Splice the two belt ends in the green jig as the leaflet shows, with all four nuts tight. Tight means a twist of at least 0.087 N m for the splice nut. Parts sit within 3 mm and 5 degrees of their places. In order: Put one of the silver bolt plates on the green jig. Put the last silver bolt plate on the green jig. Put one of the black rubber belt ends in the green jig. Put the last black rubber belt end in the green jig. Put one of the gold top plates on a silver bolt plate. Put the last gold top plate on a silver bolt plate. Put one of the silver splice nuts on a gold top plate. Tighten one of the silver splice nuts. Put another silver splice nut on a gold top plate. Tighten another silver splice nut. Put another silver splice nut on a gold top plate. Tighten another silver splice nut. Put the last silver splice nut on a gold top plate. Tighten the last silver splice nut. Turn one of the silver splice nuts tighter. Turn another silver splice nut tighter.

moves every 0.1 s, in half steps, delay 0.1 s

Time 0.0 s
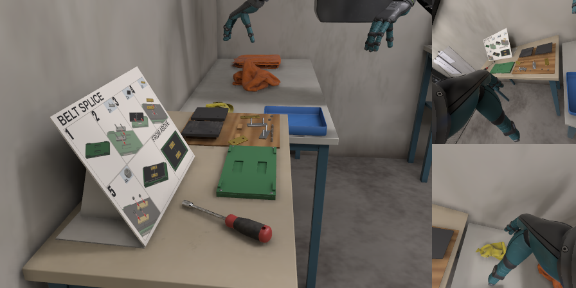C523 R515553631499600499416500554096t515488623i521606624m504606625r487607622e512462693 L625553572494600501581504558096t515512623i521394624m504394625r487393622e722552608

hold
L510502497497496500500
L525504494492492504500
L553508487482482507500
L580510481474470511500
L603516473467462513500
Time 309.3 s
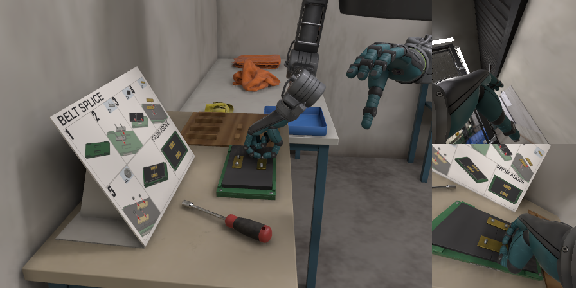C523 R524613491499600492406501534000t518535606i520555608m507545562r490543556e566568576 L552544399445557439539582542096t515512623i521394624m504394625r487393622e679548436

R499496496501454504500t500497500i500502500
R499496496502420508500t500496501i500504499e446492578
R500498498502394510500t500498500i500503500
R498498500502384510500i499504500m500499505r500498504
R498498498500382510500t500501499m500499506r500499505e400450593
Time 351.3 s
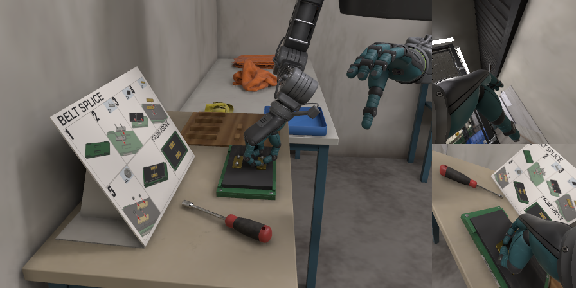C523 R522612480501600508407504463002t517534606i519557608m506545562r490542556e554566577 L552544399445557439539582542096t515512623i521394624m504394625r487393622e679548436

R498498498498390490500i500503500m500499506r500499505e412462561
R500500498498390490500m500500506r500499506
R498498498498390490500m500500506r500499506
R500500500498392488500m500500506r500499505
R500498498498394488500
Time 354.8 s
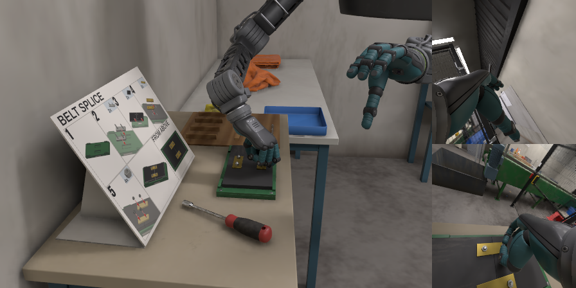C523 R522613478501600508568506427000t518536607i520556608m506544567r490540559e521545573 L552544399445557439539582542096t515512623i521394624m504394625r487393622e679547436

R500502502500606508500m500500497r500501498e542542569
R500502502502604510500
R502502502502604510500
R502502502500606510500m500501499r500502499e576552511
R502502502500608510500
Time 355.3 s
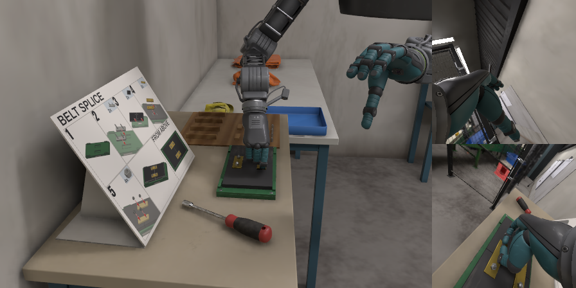C523 R522613479501600509493509401000t518535607i520556608m506544563r490541556e530554588 L552544399445557439539582542096t515512623i521394624m504394625r487393622e679547436

R502502502500610510500
R502502502502610510500e582538451
R502502502502612510500e572526432
R502502500502608510500
R502500500502576508500
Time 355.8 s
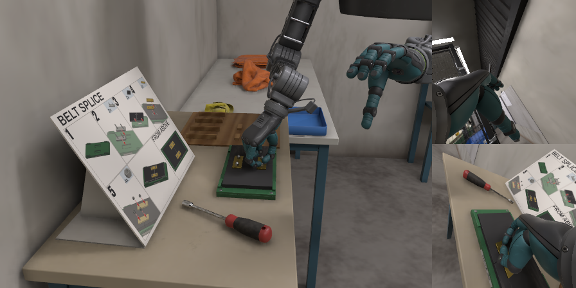C523 R522613480502600508410506456000t518535606i520555608m506545563r490543556e550565581 L552544399445557439539582542096t515512623i521394624m504394625r487393622e679548436

R502500500503536505500
hold
hold
R502500498500498500500i500494496
R502500498500490500500t501503499i500497499
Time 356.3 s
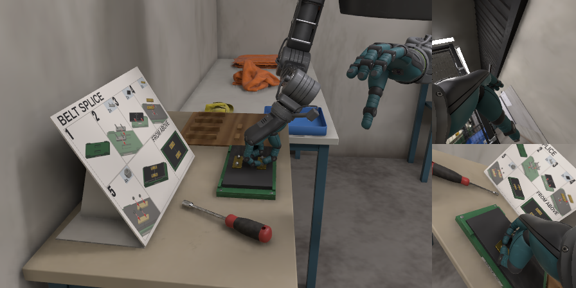C523 R522613480501600509402503479000t517535606i520555608m506545563r490543556e557566573 L552544399445557439539582542096t515512623i521394624m504394625r487393622e679547436

R500498498500478498500t500499500i500501500
R500496498499448494500t500497500i500503500
R500496498498416492500t500496501i500504500e439486563
R498498500498396492500t500498500i500505500m500499503r500499502
R498500500498390490500t501500500i499503500m500499506r500499505
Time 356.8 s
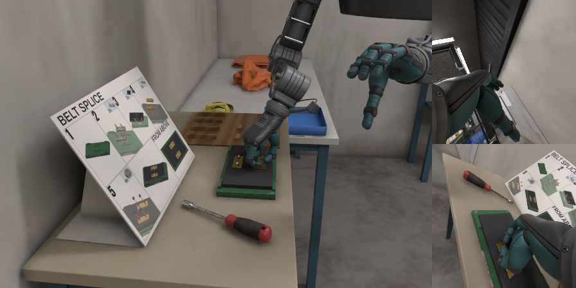C523 R522612480501600508420506441005t517532607i520559608m506545563r490543556e551565580 L552544399445557439539582542096t515512623i521394624m504394625r487393622e679547436

R502500498498390490500m500500507r500499505
R500500498498390490500t500501500m500500506r500499505
R498498498498392488500m500500505r500499505
R498498498498394488500m500500504r500499504
R500498498498396488500r500499503
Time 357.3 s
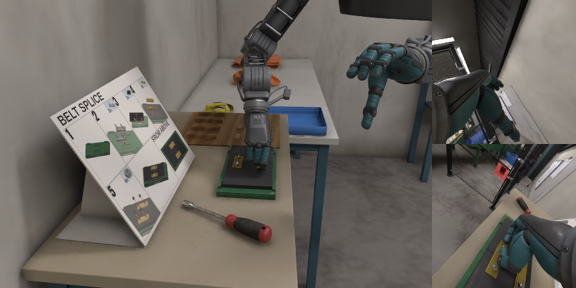C523 R522612479500600509492509401004t517533606i519561608m506544572r490541563e530554589 L552544399445557439539582542096t515512623i521394624m504394625r487393622e679548436

R502500498498396490500
R502498498498394488500
R502498498500392488500i499500500
R502500500500390488500
R502500500498390490500
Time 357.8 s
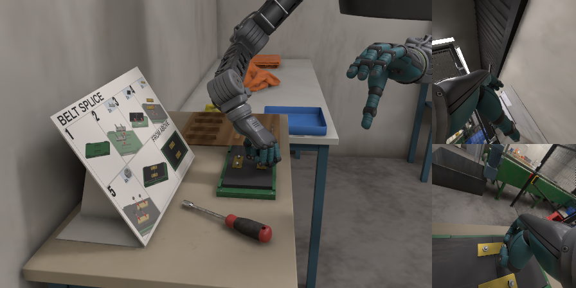C523 R523613479501600508574505433005t517533607i518561608m506544574r490540566e521545574 L552544399445557439539582542096t515512623i521394624m504394625r487393622e679548436

R504502501498390490500
R502502502500392490500
R502500500501416494500
R502498500502456498500
hold
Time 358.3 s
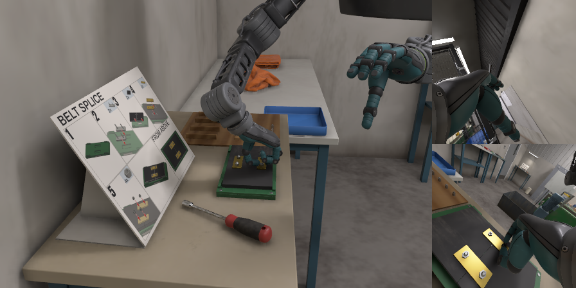C523 R524613478502600507599497515005t517533607i518561608m506544574r490540566e526536546 L552544399445557439539582542096t515512623i521394624m504394625r487393622e679548436

R498500502
hold
hold
Rt500505500i501495500
R500500502500502500500
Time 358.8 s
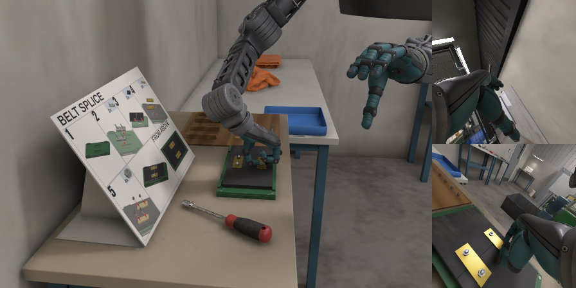C523 R524613479501600508598497521005t517533607i518561608m506544574r490540566e527535544 L552544399445557439539582542096t515512623i521394624m504394625r487393622e679548436

R500500500500504500500i500494500
Rt500497500i500495500
R502502500500504500500t501499498i501497498
R500502500500506500500t501503497i501495496m500500498r500500498
R498500500500510500500t501507496i501494495m500500497r500500497
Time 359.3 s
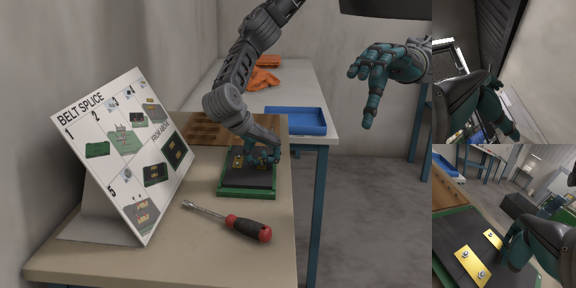C523 R524613479501600508598497519000t517534606i519555609m506544574r490540566e526536545 L552544399445557439539582542096t515512623i521394624m504394625r487393622e679548436

R498500500500522502500m500500497
R498500500501554506500t501508497i502492496m500500497r500500497
R498500500502586508500m500500497r500500497e473532597
R496500501502604508500t500508497m500500497
R496502503502608508500i501492495m500500497r500500497
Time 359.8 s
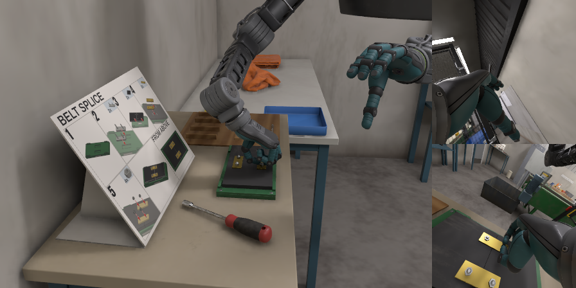C523 R523613478501600508597501475000t518536606i520556608m507544569r490540561e523540556 L552544399445557439539582542096t515512623i521394624m504394625r487393622e679547436

R498502502500610508500
R498502502500610510500m500500497r500501497
R498502502500608508500e522532587
R498502502500606508500m500500497e540542569
R500502502500604508500m500501498r500501499
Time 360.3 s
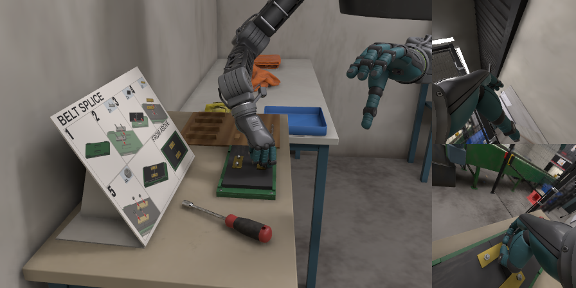C523 R522613478501600508536507407000t518536607i520556608m507544565r490541557e523548582 L552544399445557439539582542096t515512623i521394624m504394625r487393622e679547436

R500502502502604510500
R500502502502606510500e575552509
R500502502502608510500
R500502502500610510500
R500502502502610512500e582536451
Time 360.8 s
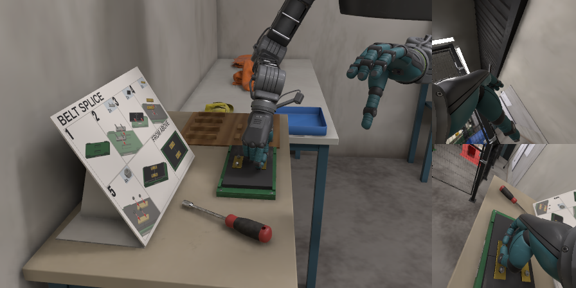C523 R522613479502600508449508415000t517536607i520556608m507545563r490542556e539560588 L552544399445557439539582542096t515512623i521394624m504394625r487393622e679548436

R500502502502610512500e570524433
R500502502504608511500
R500500502502576508500
R502500500503536505500
hold
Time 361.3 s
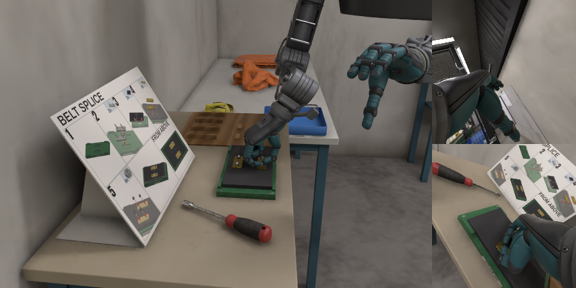C523 R522613480502600508403504475000t517535606i520556608m507545563r490542556e556566574 L552544399445557439539582542096t515512623i521394624m504394625r487393622e679547436

R500502500
R500502500500500500500
hold
R500500500500496500500t501504498i500495497r500501500
R500498500500484498500t500501500i500499500r500501500
R500498498499464496500t500498500i500502500r500499500
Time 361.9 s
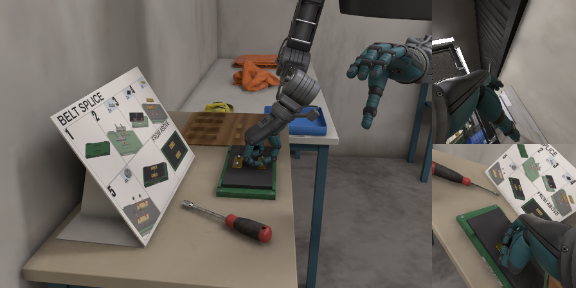C523 R522613480501600509403503477000t517535606i519556608m507545563r490543556e557566573 L552544399445557439539582542096t515512623i521394624m504394625r487393622e679547436

R500496498499432494500t500496500i500504500r500499500e449490553
R500498498498406492500i500504500
R498498500498392490500t500499500i499504500m500499505r500499504
R500498498498390490500m500500506r500499505
R499498496498390490500m500500506r500499507
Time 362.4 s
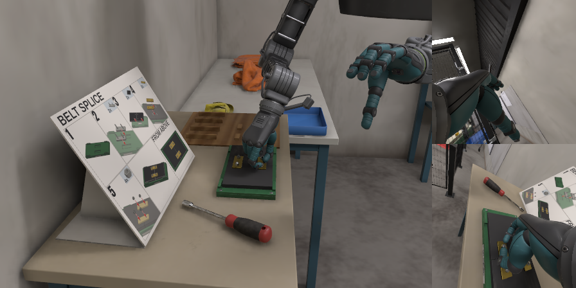C523 R522613479501600509440508420005t517532606i519561608m507544566r490541558e545563585 L552544399445557439539582542096t515512623i521394624m504394625r487393622e679547436

R500498498498392488500m500500506r500499506
R500498498498394488500
R500498498498394488500m500499504
R500500498498396488500r500500501
R500498498498396488500t501500500
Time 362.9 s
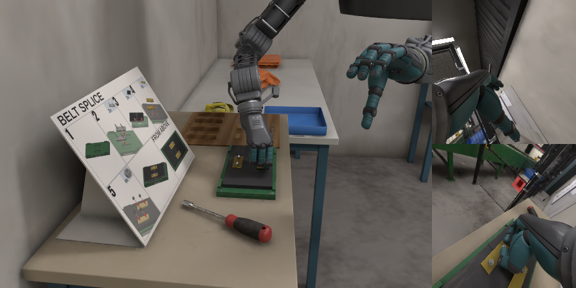C523 R522612479500600508528508404005t517533606i518561608m507544574r490540565e526551586 L552544399445557439539582542096t515512623i521394624m504394625r487393622e679548436

R502498498498394488500
R504498497498390488500
R504500497498390490500
R504500499500390490500
R504502501500390490500
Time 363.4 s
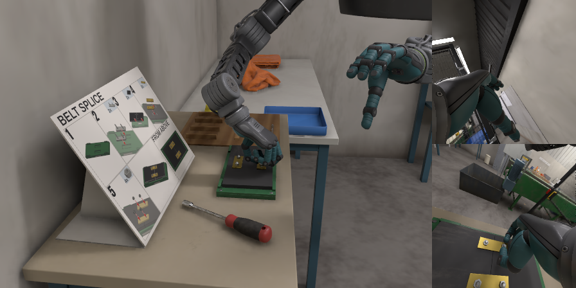C523 R523613478501600507594502465005t518533606i518561608m507543574r490540566e521543566 L552544399445557439539582542096t515512623i521394624m504394625r487393622e679548436

R502500500500400492500
R502500500501436496500
hold
hold
R498498502502500500500
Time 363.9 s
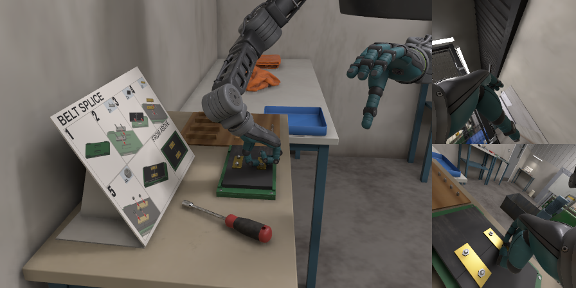C523 R524613479501600507598497521005t518533606i518561608m507543574r490540566e527535544 L552544399445557439539582542096t515512623i521394624m504394625r487393622e679548436

R500498500
Rt500501500i500498500
Rt500505500i500494500
hold
R502502500500502500500i501494499
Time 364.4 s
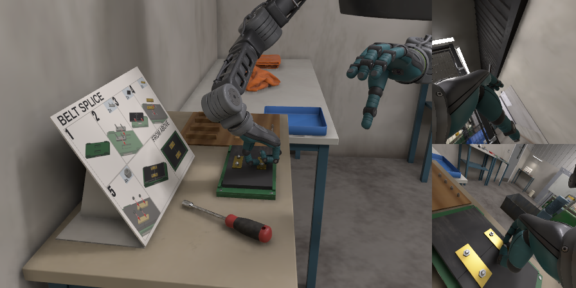C523 R524613479502600508598497521002t518534606i518559608m507543574r490540566e527535544 L552544399445557439539582542096t515512623i521394624m504394625r487393622e679547436

R502502500500504500500t500497500
Rt500500498i501496497m500500499
R500502500500504500500t500504497i501494496m500500497r500500497
R498500500500508502500t500508496i501493496
R498500498500514502500m500500497r500500497
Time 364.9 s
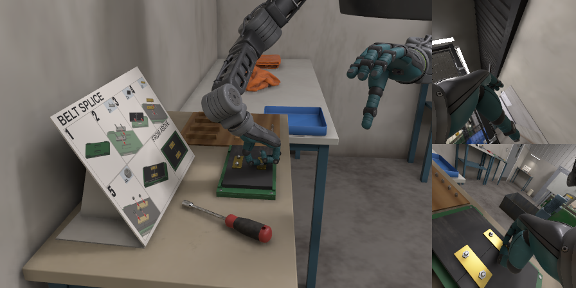C523 R524613479502600508598497518000t518535606i519555608m507543572r490540564e527536545 L552544399445557439539582542096t515512623i521394624m504394625r487393622e679547436

R498500498501540504500i501492496m500500497r500500497
R498500498499574506500m500500497r500500497e472528585
R496502501500600508500m500500497r500500497
R496502501502610510500t501508496m500500497r500501497
R496502501502612510500
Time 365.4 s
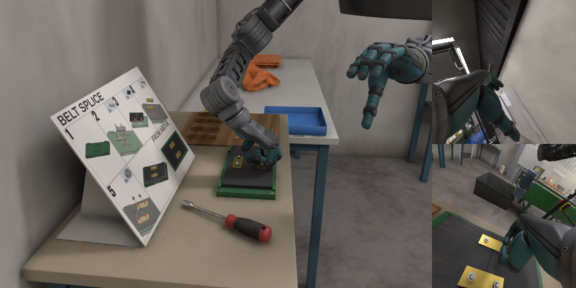C523 R524613478501600508596501473000t518535606i519556608m507543568r490540560e522541559 L552544399445557439539582542096t515512623i521394624m504394625r487393622e679547436

R496502503500610510500m500500497r500501498
R496502503500608508500
R498500502500606508500m500501497r500501498e534540577
R498500502500606508500
R498500502500606508500e561550541
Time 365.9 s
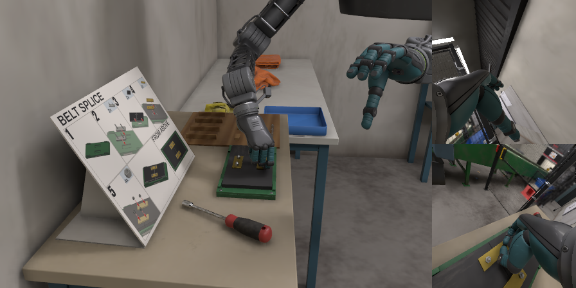C523 R522613478501600508535508407000t518535606i519555608m507544564r490542557e524549584 L552544399445557439539582542096t515512623i521394624m504394625r487393622e679547436

R498500502502606510500
R500500502502608510500
R500500502502610510500
R500500502500610510500
R501502504502610512500e576530442
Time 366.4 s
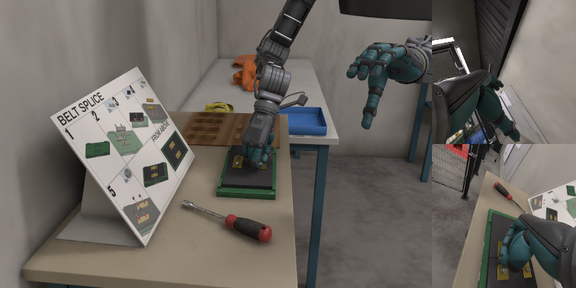C523 R522613479502600508447508416000t518535606i519555608m507544563r490542556e541561587 L552544399445557439539582542096t515512623i521394624m504394625r487393622e679548436

R500502502502610512500
R502500502502592510500
R502500502501552506500
hold
hold
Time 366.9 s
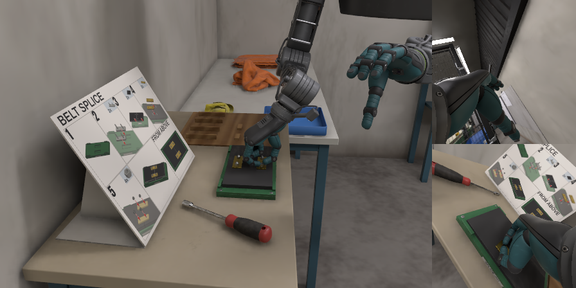C523 R522613480502600508402503479000t518535606i519555609m507544563r490542556e557566573 L552544399445557439539582542096t515512623i521394624m504394625r487393622e679548436

hold
Rt501507497i502493496r500501500
R502498500500490500500t500503499i500497499
R502498498500476498500t500499500i500501500r500499500e478498521
R500498498499444494500t500496501i499503500r500499500
R500496498498414492500t500495500i500504499
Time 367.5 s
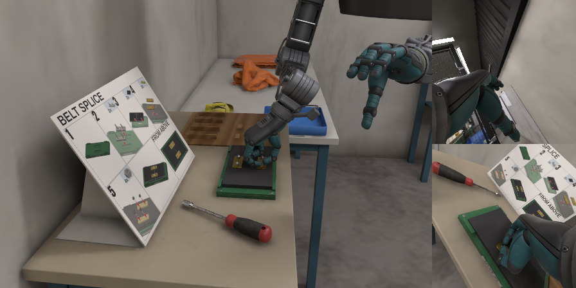C523 R522613480501600509404503472000t518535606i518556609m507544563r490543556e556566575 L552544399445557439539582542096t515512623i521394624m504394625r487393622e679548436

R498496500498394490500t500499500i499505500m500499502r500500502
R500498498498390490500i500503500m500499506r500499505e414462558
R499498496498390490500r500499505
R498500498498392490500i500500499m499500506r500499506
R498500498498392488500m499500506r500499505
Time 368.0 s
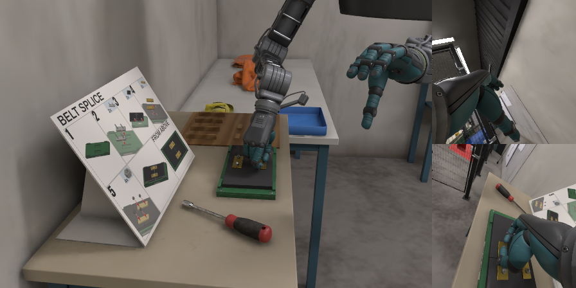C523 R522613479500600509458508410005t518533606i518561609m507543568r490541560e537559588 L552544399445557439539582542096t515512623i521394624m504394625r487393622e679548436

R498498498498394488500
R500496498498396488500r500500502
R500498498498396488500
R502500498498394488500r500500501
R502498498498392488500
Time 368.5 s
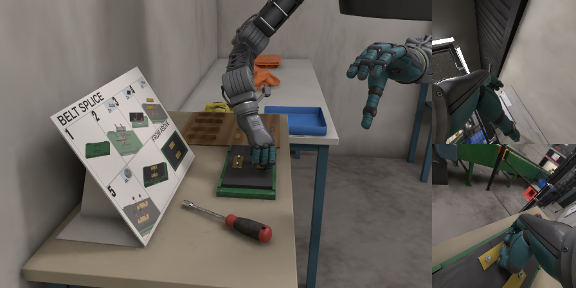C523 R522613479500600509546507411004t518533606i518561608m506543573r490540565e522547582 L552544399445557439539582542096t515512623i521394624m504394625r487393622e679548436

R502498498498390490500
R502500500498390490500
R504502499500390490500
R504502501500392490500
R502500500501420494500
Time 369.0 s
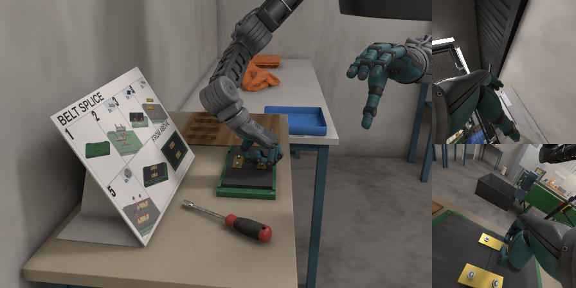C523 R523613479501600507597501476004t518533606i518561608m506543573r490540566e522540556 L552544399445557439539582542096t515512623i521394624m504394625r487393622e679548436

R500498502502462498500
hold
R498500502
hold
hold
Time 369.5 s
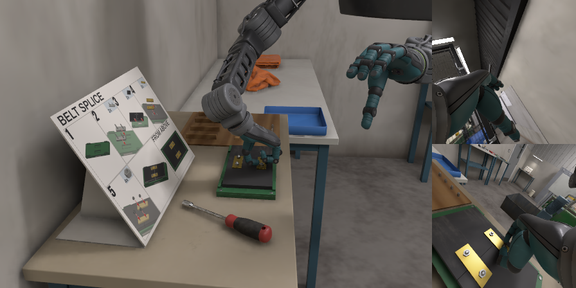C523 R524613479501600508598497521004t518533606i518561608m506543573r490540566e526535545 L552544399445557439539582542096t515512623i521394624m504394625r487393622e679548436

Rt500505500i501495500
hold
R500500500500502500500i501495500
R502500500500504500500t500497500i500495500
R502502500500504500500t500498499i500498499
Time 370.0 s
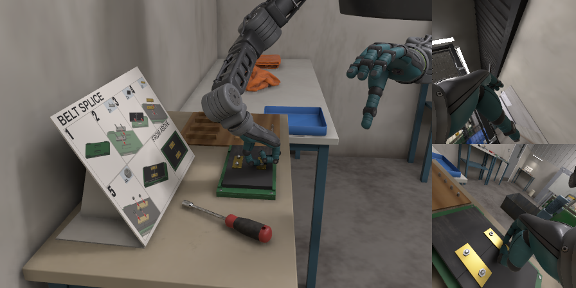C523 R524613479501600508598497520000t518536607i519557608m506543574r490540566e526535544 L552544399445557439539582542096t515512623i521394624m504394625r487393622e679548436

R500502500500504500500t500502497i500496497m500500499r500500498
R498500500500510500500t500506497i501495496m500500497r500500497
R498500500500522502500t500507497i501494496
R498500498501554506500t501508497i502492496m500500497r500500497
R498500498502586508500t500506498i501493497m500500497r500500497e473532597
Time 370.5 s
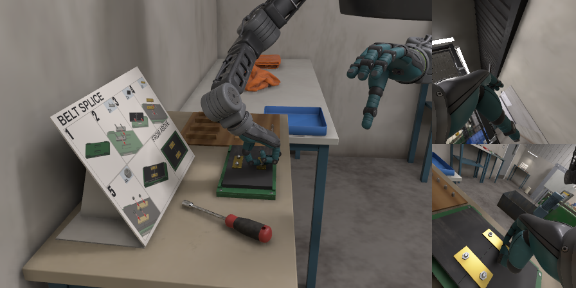C523 R524613479502600508599497514000t518535606i519556608m506543572r490540564e525537547 L552544399445557439539582542096t515512623i521394624m504394625r487393622e679548436

R498500500502606508500t500505498i501494497m500500497
R496502503502610508500t500506497i501493496m500500497r500500497
R496502501500610508500t501507496m500500497
R498502502500608510500t501508496i502492496m500500497r500501497
R500502502500606510500i501492496m500500497e524532587
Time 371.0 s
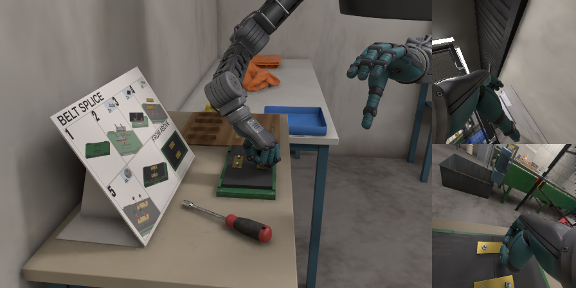C523 R523613478501600508574505433000t518535606i519556608m506543567r490540559e521545573 L552544399445557439539582542096t515512623i521394624m504394625r487393622e679548436

R500500502500606508500m500501498e542542569
R500502502500606508500m500501498r499501499
R500502502500604508500
R500500502502606510500
R502500502502608510500m500501500r500502499e589554488
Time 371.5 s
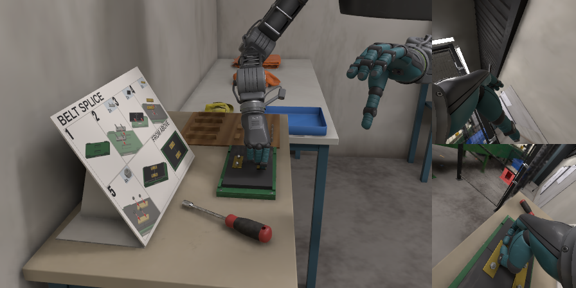C523 R522613479502600508492508401000t518535607i519556608m506544563r490542557e530554589 L552544399445557439539582542096t515512623i521394624m504394625r487393622e679547436

R502500502502610512500
R502502502502610512500e586540450
R500502502502610512500e571526435
R500502502502608512500
R502500500502576508500
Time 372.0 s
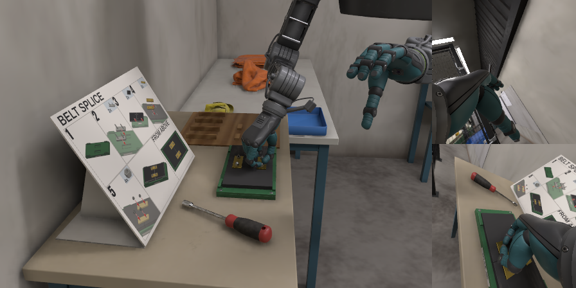C523 R522613480502600508415506447000t517535607i519556608m506545563r490544556e550565581 L552544399445557439539582542096t515512623i521394624m504394625r487393622e679547436

R502500500503536504500
R500500500502508502500
Rt501507496i501493495
Rt501504497i501496497
R500500500500496500500t500502499i500497499
